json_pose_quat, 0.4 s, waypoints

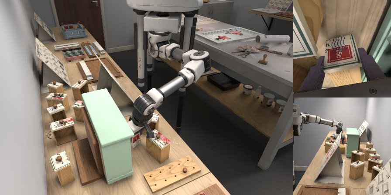R 772 -5 65, -16 -26 -95, 86 -52 0, 56. Base. Camera 1406 208 718, -81 -20 -55, -24 97 0
{"arm": {"position": [0.772, -0.005, 0.065], "rotation": [0.074, 0.860, 0.486, -0.135], "gripper": 0.056}, "base": [0.000, 0.000, 0.000]}

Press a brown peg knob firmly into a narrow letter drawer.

{"arm": {"position": [0.755, 0.046, 0.216], "rotation": [0.113, 0.920, 0.376, -0.020], "gripper": 0.046}}
